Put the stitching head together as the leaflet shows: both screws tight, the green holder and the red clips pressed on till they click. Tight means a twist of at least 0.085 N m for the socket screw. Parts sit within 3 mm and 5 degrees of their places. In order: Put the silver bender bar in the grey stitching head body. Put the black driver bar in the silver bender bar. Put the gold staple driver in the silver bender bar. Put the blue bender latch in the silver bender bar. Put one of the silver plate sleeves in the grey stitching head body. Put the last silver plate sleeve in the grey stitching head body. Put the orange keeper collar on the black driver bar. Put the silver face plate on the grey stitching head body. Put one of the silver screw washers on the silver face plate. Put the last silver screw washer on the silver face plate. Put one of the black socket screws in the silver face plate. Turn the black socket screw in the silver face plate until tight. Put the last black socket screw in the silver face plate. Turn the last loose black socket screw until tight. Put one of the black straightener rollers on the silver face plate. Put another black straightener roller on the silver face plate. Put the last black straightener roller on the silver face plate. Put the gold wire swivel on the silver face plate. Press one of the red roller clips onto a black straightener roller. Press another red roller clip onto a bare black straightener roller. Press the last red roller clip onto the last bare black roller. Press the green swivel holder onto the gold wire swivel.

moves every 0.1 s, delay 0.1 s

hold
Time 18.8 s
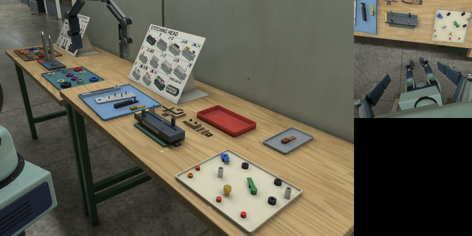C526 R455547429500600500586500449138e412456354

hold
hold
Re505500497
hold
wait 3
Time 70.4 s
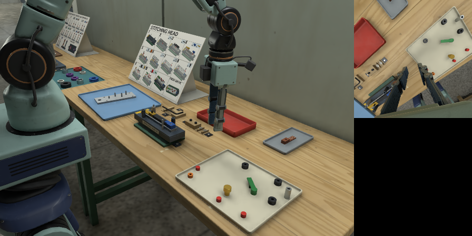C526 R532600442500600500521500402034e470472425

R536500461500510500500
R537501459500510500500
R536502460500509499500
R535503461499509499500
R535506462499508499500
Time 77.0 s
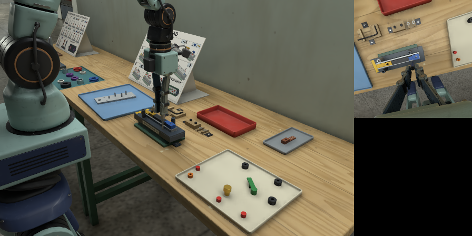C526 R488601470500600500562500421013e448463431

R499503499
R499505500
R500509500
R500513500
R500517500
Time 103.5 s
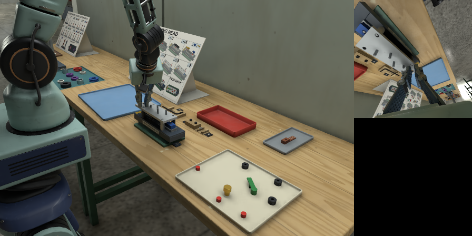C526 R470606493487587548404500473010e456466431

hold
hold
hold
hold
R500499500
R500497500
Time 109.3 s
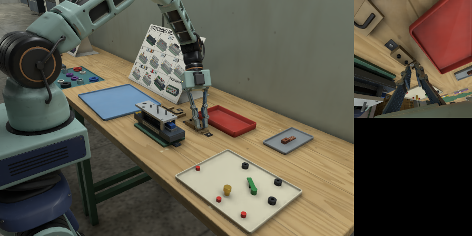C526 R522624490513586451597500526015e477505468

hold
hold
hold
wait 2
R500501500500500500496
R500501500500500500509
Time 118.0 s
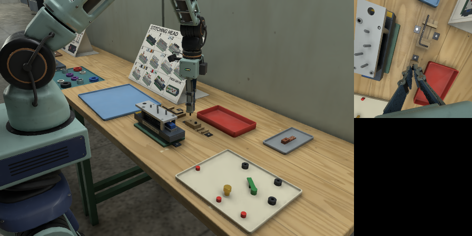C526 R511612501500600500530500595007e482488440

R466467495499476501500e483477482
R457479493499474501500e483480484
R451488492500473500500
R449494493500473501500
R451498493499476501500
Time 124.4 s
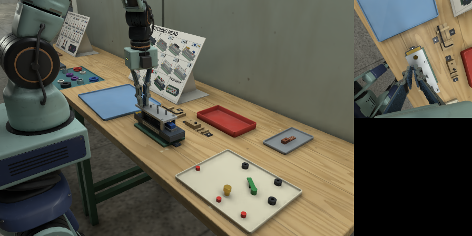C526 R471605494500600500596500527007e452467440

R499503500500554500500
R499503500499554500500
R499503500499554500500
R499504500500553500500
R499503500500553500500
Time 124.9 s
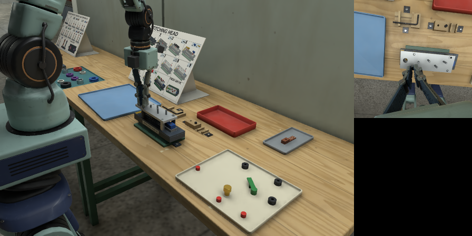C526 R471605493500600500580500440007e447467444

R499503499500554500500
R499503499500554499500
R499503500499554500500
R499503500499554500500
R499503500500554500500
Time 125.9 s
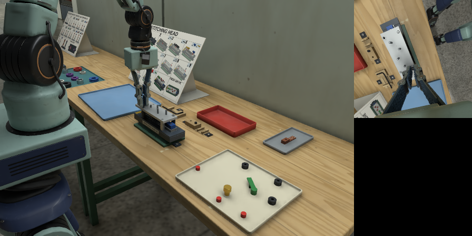C526 R470605493500600500410500455007e435467451

hold
R499503499500502500500
hold
R499503499500500500514
R499503499500500500507
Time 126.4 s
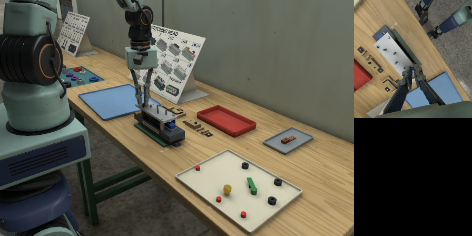C526 R470605493500600500404500472010e433467452

hold
hold
R500503500500496500500
R500503500500477500500
R500503500500457500500
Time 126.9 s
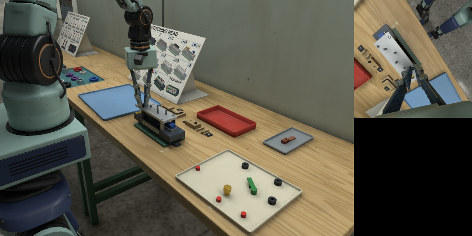C526 R470605493501600500406501466013e433467452

R499503500499447500500
R499503500499446500500
R499503500500445501500
R500503500500445501500
R500503500500445501500
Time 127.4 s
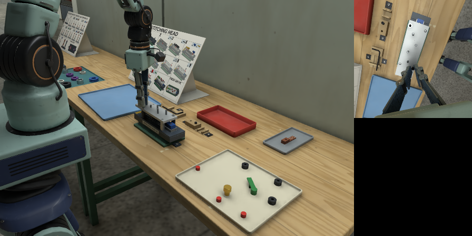C526 R471605493500600500477500403013e439466449

R499503500500445500500
R499503500500446500500
R500503500499446500500
R500503500499446501500
R500503500500445501500
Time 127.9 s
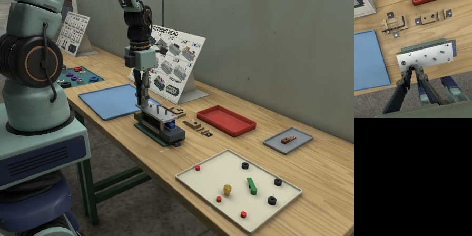C526 R471605494500600500578500437013e446467444

R500503500500445501500
R500503500500446500500e517503493
R500503500500445500500
R500503500500445500500
R500503500500445500500
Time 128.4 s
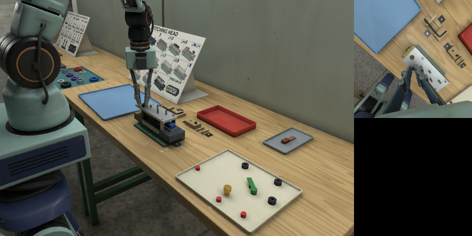C526 R471605494500600500597500526013e452467441

R500503500500445501500
R500503500499446501500
R500501501500445500500
R500500500500446500500
R500500499500447500500
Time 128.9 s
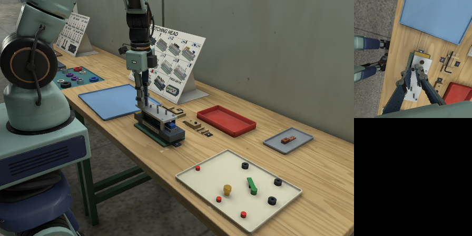C526 R470606494500600499526500597015e460470437

R501500500500447500500
R501500500500450500485
R500500501500470501500
R500500500500490501500
hold
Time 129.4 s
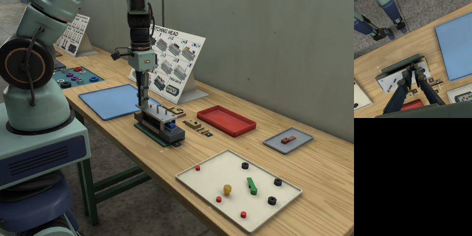C526 R470606494500600499450500587009e468473433

hold
hold
R500500500500504500500
R500500500500524499500
R500500500500547499500
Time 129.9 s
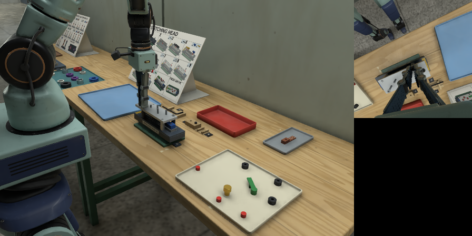C526 R470606494500600500465500594008e467472433

R500501500500556500500
R499501499500557500500
R499500499500557500500
R499500499500557500500
R499500499499557500500
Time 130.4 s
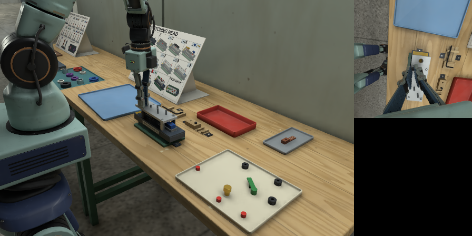C526 R470606494500600500558500581008e459469437

R499500499499558500500
R499500500500558500500
R499500500500557500500
R499500500499558500500
R499500500499557500500
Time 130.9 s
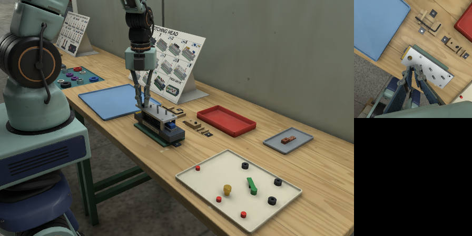C526 R471606494500600500599500485008e451467442

R499500500500557500500
R499500500500558500500
R499500500500558500500
R499500500500557500500
R500500500500557500500
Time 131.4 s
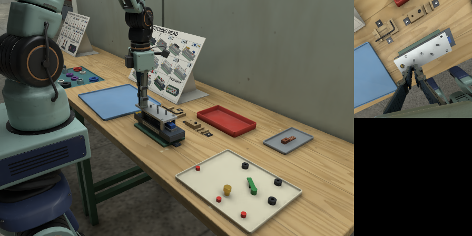C526 R471606493500600500531500405008e444467446

R500500500500558500500
R500500500500558500500
R500500500499557500500
R500500500499557500500
R500500500500557500500
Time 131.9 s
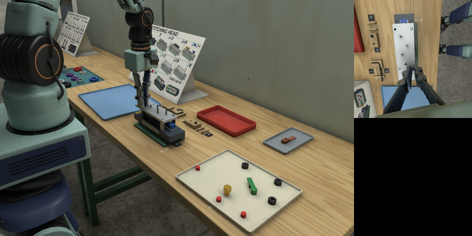C526 R470606493500600500422500437008e436467451

R500500500500558499500
R500500500500557499500
R500500500500557500500e489503506
R500500500500553500500
R500500500500534500500
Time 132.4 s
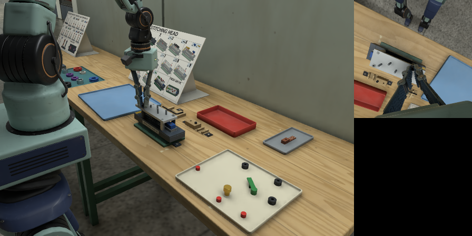C526 R470606493500600500405500531008e430468455

hold
hold
hold
R500500500500500500515
R500500500500500500506
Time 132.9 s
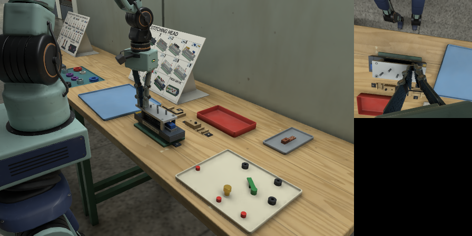C526 R470606493500600500413500549008e428469456

hold
hold
R500500500500487500500
R500500500500464500500
R500500499500449500500
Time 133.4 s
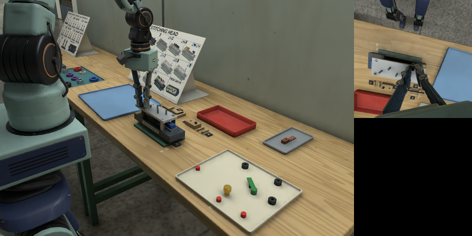C526 R470606493500600500406500534015e429468455

R500500499500444500500
R500500500500444500500
R500500500500444500500
R500500500500444500500
R499499500500444500500
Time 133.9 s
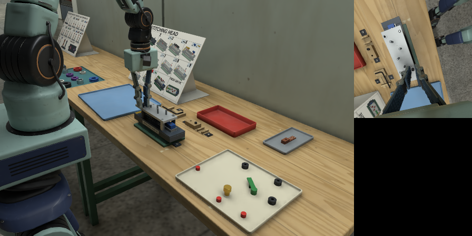C526 R470606493500600500432500427014e437467450

R499499501500443500500
R500500500500444500500
R501500500500443500500
R500500499499444501500
R500500500499444500500
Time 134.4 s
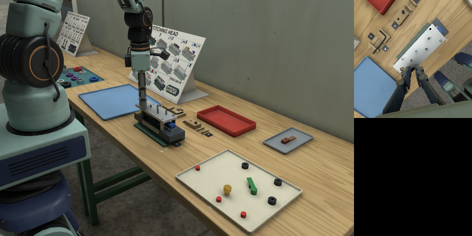C526 R471606493500600500532500405015e443467446

R500500500500444500500
R499500500500444501500
R499500499500444501500
R500500500500443500500
R500500500500444500500
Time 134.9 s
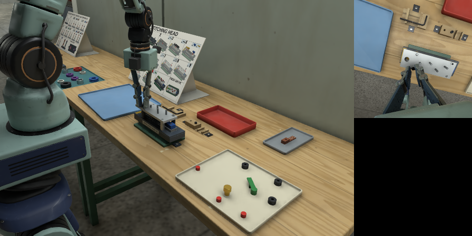C526 R471606494500600500596500473015e448467443

R500500500500444500500
R501500500500444500500
R500500499500444500500e518504490
R500500500500444500500
R501500500500444500500
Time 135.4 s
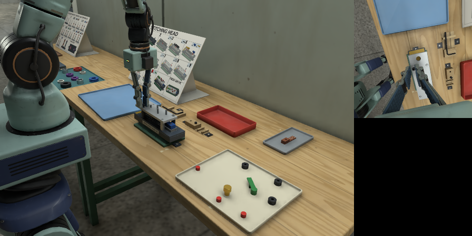C526 R470606494500600500561500579015e458469438

R500500501500444500500
R500500500500444500500
R500500500500444501500
R500500500500457500485
R501501500500480500500
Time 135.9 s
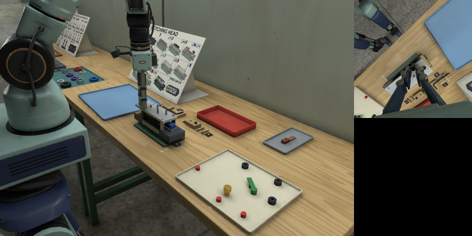C526 R470606494500600500471500596014e465471433

hold
hold
hold
hold
R500500500500513500500
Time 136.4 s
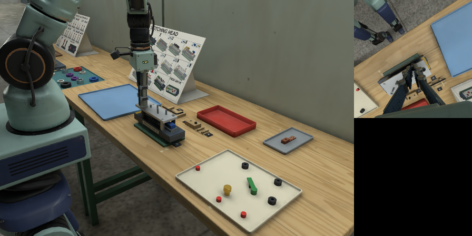C526 R470606494500600500462500592008e467472433

R500500499500537500500
R500500499500553500500
R500500499499558500500
R499500499499558500500
R499500499500558500500
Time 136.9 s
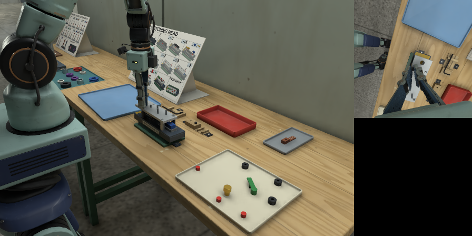C526 R470606494500600500550500586008e459469437

R499500499500557500500
R499500499499557500500
R499500499499558500500
R499500499499558500500
R499500499500558500500
